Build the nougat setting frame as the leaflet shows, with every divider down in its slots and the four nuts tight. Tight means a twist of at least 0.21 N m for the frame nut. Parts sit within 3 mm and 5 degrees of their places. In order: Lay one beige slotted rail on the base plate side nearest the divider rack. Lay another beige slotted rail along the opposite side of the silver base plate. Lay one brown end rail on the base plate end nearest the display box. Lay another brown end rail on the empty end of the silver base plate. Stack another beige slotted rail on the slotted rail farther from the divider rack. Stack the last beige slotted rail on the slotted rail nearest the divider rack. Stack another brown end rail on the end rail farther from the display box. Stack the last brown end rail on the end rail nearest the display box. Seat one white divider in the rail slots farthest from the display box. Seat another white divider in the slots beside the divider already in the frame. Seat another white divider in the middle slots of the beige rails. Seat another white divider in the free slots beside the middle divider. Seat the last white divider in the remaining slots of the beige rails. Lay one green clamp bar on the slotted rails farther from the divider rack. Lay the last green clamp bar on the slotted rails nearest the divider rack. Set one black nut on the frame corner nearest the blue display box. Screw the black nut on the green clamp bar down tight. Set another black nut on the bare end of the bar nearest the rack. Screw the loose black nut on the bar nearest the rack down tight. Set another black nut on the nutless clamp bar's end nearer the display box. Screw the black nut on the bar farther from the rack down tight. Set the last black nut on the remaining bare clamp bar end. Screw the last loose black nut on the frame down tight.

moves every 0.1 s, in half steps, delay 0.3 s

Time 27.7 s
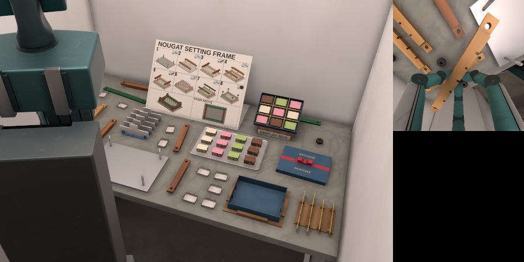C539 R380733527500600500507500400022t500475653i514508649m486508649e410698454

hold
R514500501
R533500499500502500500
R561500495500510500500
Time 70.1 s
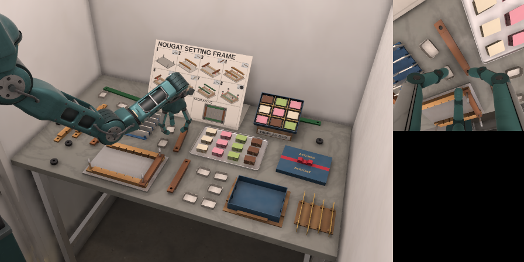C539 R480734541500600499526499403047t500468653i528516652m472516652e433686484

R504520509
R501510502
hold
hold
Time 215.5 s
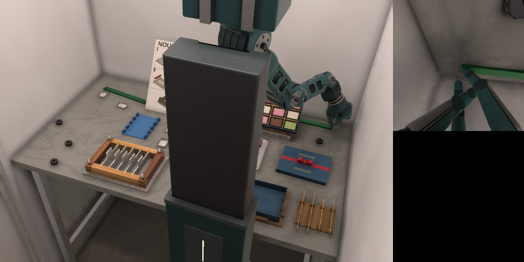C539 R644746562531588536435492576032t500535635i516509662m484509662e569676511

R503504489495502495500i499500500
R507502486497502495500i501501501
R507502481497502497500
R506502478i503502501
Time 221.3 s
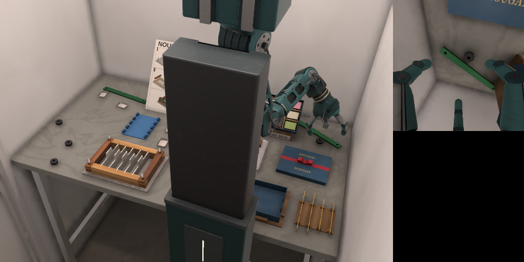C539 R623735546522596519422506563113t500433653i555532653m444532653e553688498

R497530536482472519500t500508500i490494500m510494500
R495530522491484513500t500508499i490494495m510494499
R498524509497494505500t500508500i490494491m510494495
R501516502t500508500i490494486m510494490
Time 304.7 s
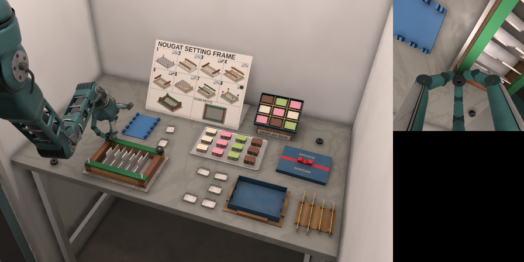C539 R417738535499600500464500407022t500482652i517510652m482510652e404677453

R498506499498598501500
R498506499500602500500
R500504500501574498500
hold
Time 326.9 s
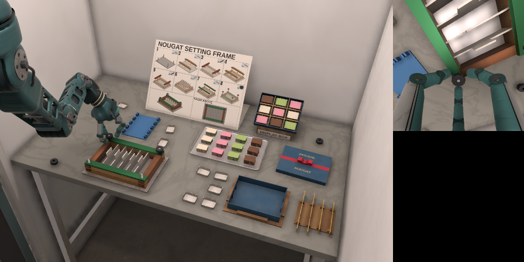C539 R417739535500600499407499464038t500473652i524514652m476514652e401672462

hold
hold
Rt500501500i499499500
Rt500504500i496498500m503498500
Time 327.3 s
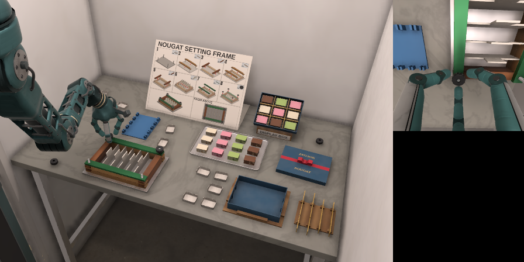C539 R417738534500600500424500435038t500473652i524514652m476514652e402675457

hold
Rt500504500i496498500m503498500
Rt500504500i496497500m503498500
Rt500504500i496498500m503498500
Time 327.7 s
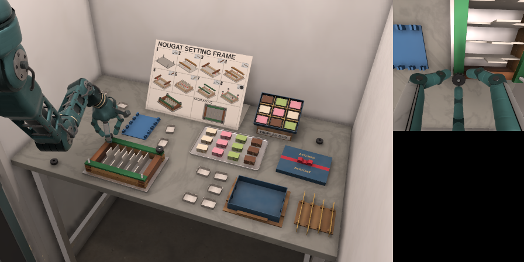C539 R417738535500600500424500435034t500476652i522513652m477513652e402675457

Rt500504500i496497500m503498500
Rt500499500i499500500m503498500
Rt500503499i495497498m504498499
Rt500516492i479488487m519489489
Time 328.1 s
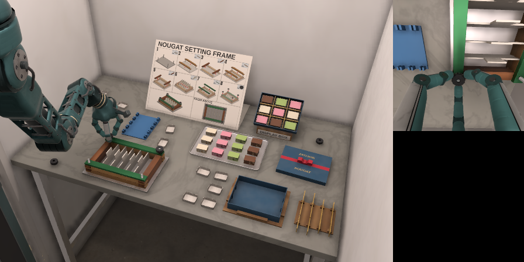C539 R417738534500600500424500435025t500480652i518510653m481511652e402675457

Rt500524487i471483479m527484481
Ri472484481
Rt500524486i470482478m529483479
R500498500500522500500t500527484i467481474m532481476
R500500500500548500500t500529481i464479470m535480472
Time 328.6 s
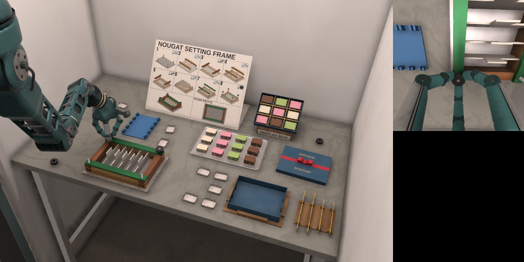C539 R417739534500600500424500435021t500482651i516509652m483510651e402675457

R500500500500564500500t500528483i466480472m534480474
R500498500500568500500m533481474
R499498502500568500500t500529482i465479470m535480472
R499500502500566500500
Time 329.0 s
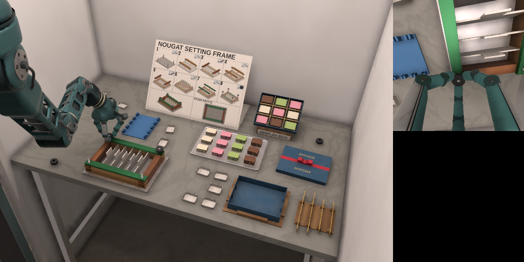C539 R417739534500600500408500460020t500482651i516509651m483510651e401672462

R500498500500554500500
R500498500500536500500
R500498500498526499500
R500498500500524500500
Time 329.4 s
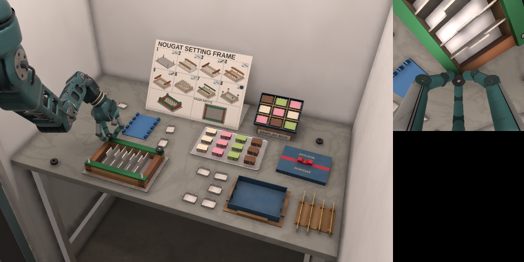C539 R417739534500600500400500505020t500482651i516509651m483510651e400666471

R500500500500494500500
hold
hold
hold
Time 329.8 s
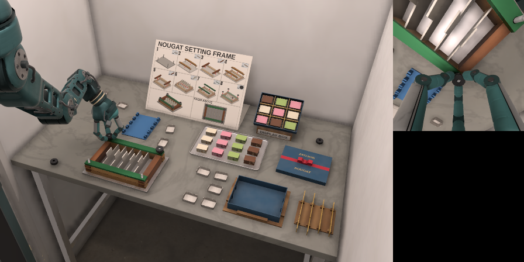C539 R417739534500600500401500514020t500482651i516509651m483510651e400664473

hold
R501498498500486500500
R501498498500474500500
R501498498500480500500t500526484i467480474m532481475
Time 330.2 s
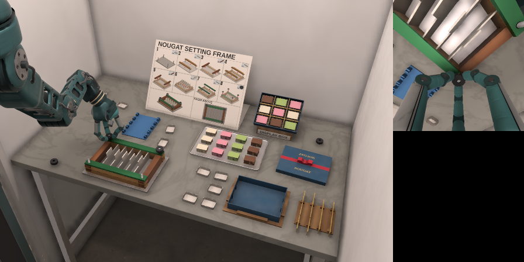C539 R417739534500600500401500511020t500482651i516509651m483510651e400665472

Rt500527484i466480473m533481474
Rt500529482i464479470m535480472
hold
Rt500522488i472483480m528484481
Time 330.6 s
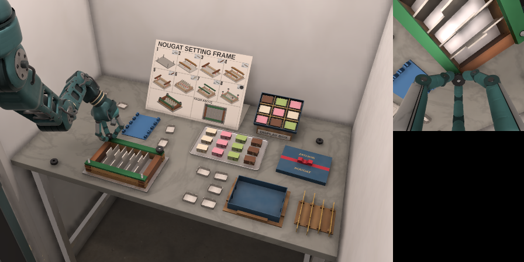C539 R417739534500600500400500499020t500482651i516509651m483510651e400667470

Rt500508497i489494495m510494495
Rt500499500i500500501m500500501
Rt500499500i501500500m499500500
Rt500498499i501501499m499500499
Rt500498499i501501499m499501499
Rt500495500i505503500m497502500
R500500500t500495501i506503500m495503500
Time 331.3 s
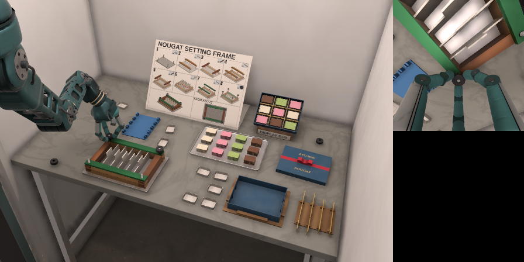C539 R417738534500600500400500499025t500480652i518510653m481511652e400667470

Rt500496501
Rt500497501m498501500
R500498500m500500501
R500486500
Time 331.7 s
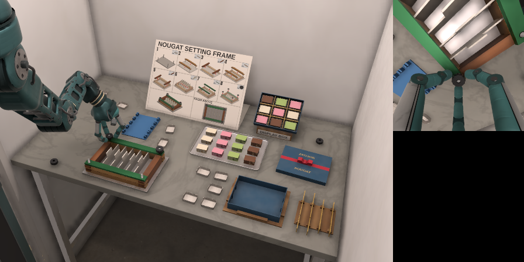C539 R417739534500600500400500499035t500475652i522513652m477513652e400667469

R498476499
R496474499
R490478497500498500500
R474482488500494500500
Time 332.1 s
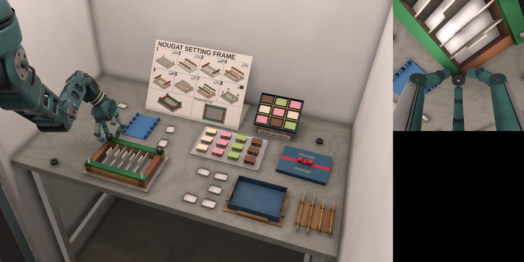C539 R417737534500600500400500499038t500473652i524514652m476514653e400668469

R454486478500488500500
R430490469500476500500
R413494464500464500500
R404496459500456500500
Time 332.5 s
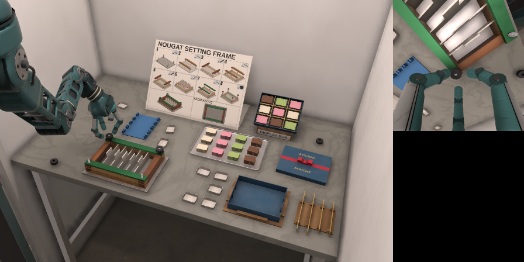C539 R413732532500600500400500495038t500473652i524514652m476514653e398670465

R400498456499456502500
R404502457499456502500
R411506461499458502500
R426510470499466502500
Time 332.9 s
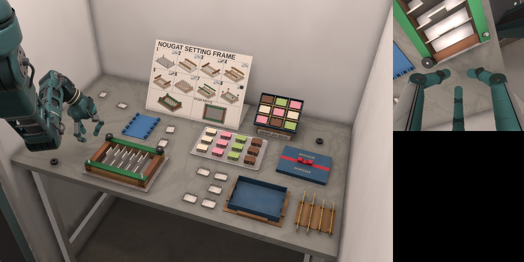C539 R394731524501600500405501468038t500473652i524514652m476514653e392676453

R436512475499474502500
R445518480500482500500
R456526481500488500500
R473528486
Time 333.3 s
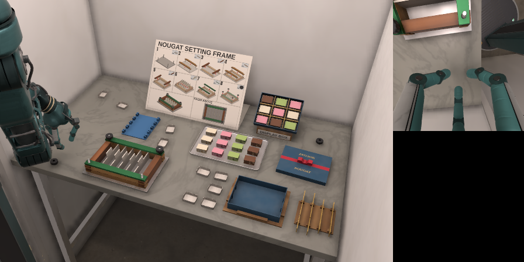C539 R376732517500600500418500443038t500473652i524514652m476514653e388678446

R488524492
R497514497
hold
hold
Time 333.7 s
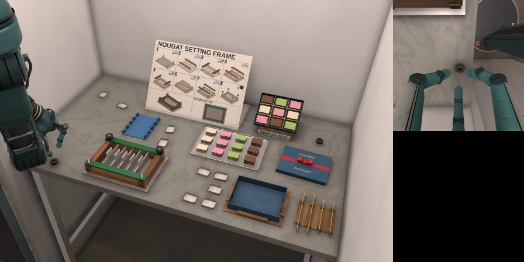C539 R368737513501600500422501437038t500473652i524514652m476514653e386678444

hold
R499510502
R499524502
R500536500
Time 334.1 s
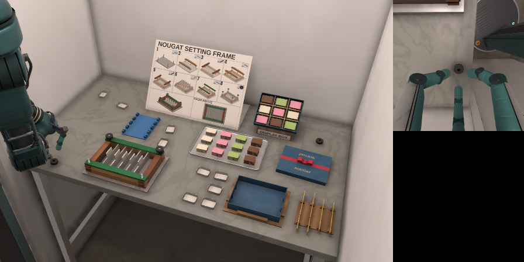C539 R368739513500600500422500437038t500473652i524514652m476514653e386679444

R501542498
R501536498
R501526498
R498520499
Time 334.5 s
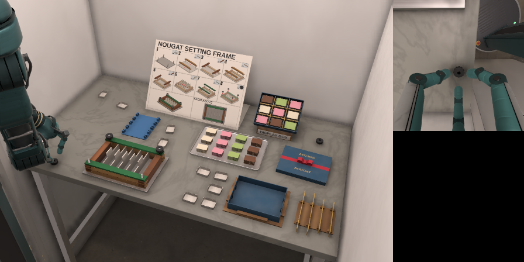C539 R368746513500600500422500437038t500473652i524514652m476514653e386678445

R498516499
R500508500
hold
hold
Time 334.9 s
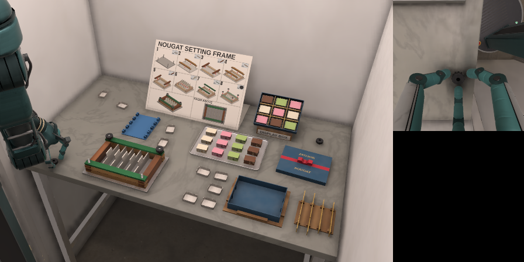C539 R368751513500600500422500437038t500473652i524514652m476514653e385678446

R500500500
Rt500502500i499499501m503498500
Rt500508500i494496501m508496500
Rt500512500i490494500m510494500
Rt500501500i497499499m503499499
Rt500504498i493496497m507496497
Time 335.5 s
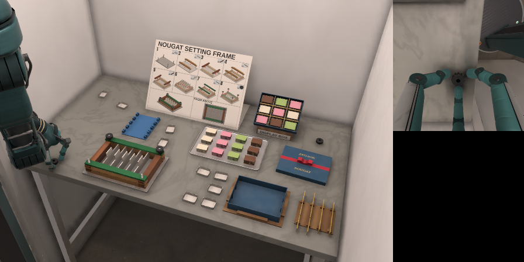C539 R368751513500600500422500437036t500474652i524514653m478513653e385678446

Rt500505497i492496496m508495496
R500498500
R500486500
R500470500
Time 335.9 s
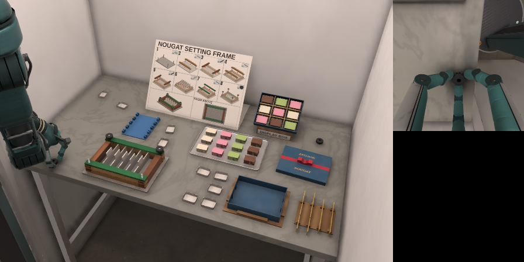C539 R368751513500600500422500437024t500480652i518511652m483510652e385678446

R505454497
R512442495i492496496m508496496
R521440492t500506498
R531446488
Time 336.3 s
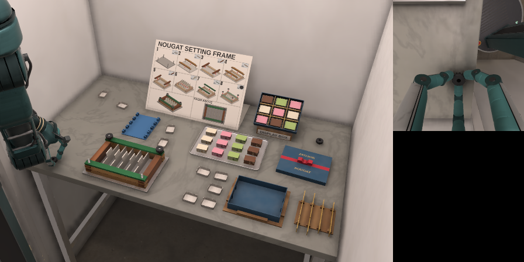C539 R368746513500600500422500437023t500480652i518510652m483510652e386678445

R542458485
R551466482
R563474479
R570482475
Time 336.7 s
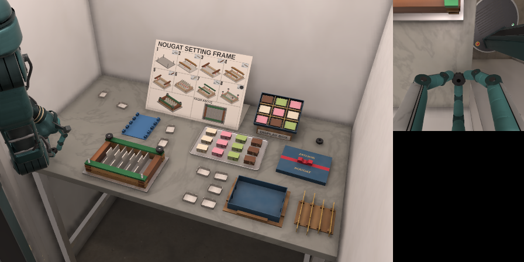C539 R373734511500600501422500437023t500480652i518510652m484509652e390680440

R584492470
R594498469
R598502466500500500500
R598502464
